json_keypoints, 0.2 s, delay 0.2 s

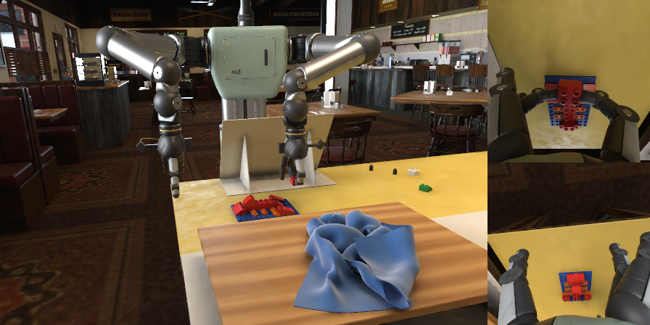R 549 -289 122, 0 0 -100, -100 -8 0, 126, tips 0 -76 145, 23 102 129, 0 73 147, -23 102 129. L 502 82 83, 0 1 -100, 100 3 0, 26, tips 0 23 128, 23 -87 141, 0 -20 130, -23 -78 145. Base. Camera 1564 -204 450, -96 11 -26, 12 99 -3
{"right": {"points": [549.1, -289.3, 242.2, 621.8, -283.2, 122.2, 476.2, -295.4, 122.2], "thumb": [0.0, -75.6, 144.6], "index": [23.0, 102.3, 129.1], "middle": [0.0, 73.4, 146.9], "ring": [-23.0, 102.3, 128.8]}, "left": {"points": [502.2, 81.1, 203.3, 524.7, 82.6, 83.3, 479.0, 81.2, 83.4], "thumb": [0.0, 23.3, 128.1], "index": [23.0, -87.4, 141.0], "middle": [0.0, -20.1, 129.5], "ring": [-23.0, -77.9, 145.1]}, "base": [0.0, 0.0, 0.000]}

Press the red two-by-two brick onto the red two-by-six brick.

{"right": {"points": [549.1, -289.1, 242.4, 621.9, -283.2, 122.4, 476.3, -295.4, 122.4], "thumb": [0.0, -75.0, 144.9], "index": [23.0, 102.4, 129.0], "middle": [0.0, 73.5, 146.8], "ring": [-23.0, 102.4, 128.7]}, "left": {"points": [511.2, 1.0, 195.7, 527.1, 2.8, 75.7, 496.4, 0.6, 75.6], "thumb": [0.0, 14.3, 124.2], "index": [23.0, -87.3, 141.1], "middle": [0.0, -5.9, 123.1], "ring": [-23.0, -77.8, 145.2]}, "base": [0.1, 0.1, 0.000]}
